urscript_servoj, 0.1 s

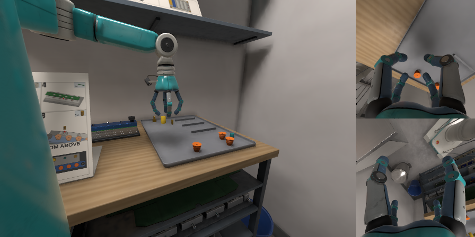R joints 85 53 -69 104 -84 92 158, 448 -181 1043, 0 0 -100, 0 100 0, 126, tips 0 -73 123, 72 0 123, 0 72 123, -72 0 123. L joints 77 93 -80 104 101 -79 -91, 417 466 1013, 1 0 -100, 45 89 1, 50, tips 0 31 123, 31 0 123, 0 -32 123, -32 0 123. Torso joints 475. Base. Head 50 15. Camera 137 71 1118, 62 74 -26, 77 -64 0
servoj([1.4893, 0.9336, -1.2079, 1.8074, -1.4579, 1.6089, 2.7557]) # right
rq_move(0) # right
set_thumb([0.000, -0.073, 0.123]) # right
set_index([0.072, 0.000, 0.123]) # right
set_middle([0.000, 0.072, 0.123]) # right
set_ring([-0.072, 0.000, 0.123]) # right
servoj([1.3368, 1.6239, -1.3930, 1.8127, 1.7585, -1.3781, -1.5808]) # left
rq_move(155) # left
set_thumb([0.000, 0.031, 0.123]) # left
set_index([0.031, 0.000, 0.123]) # left
set_middle([0.000, -0.032, 0.123]) # left
set_ring([-0.032, 0.000, 0.123]) # left
set_torso([0.475])
set_base([0.000, 0.000, 0.0000])
set_head([0.8715, 0.2620])

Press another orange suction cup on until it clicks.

servoj([1.3588, 1.5060, -1.3651, 1.8160, 1.7345, -1.3992, -1.5739]) # left
rq_move(154) # left
set_base([0.000, 0.000, 0.0001])
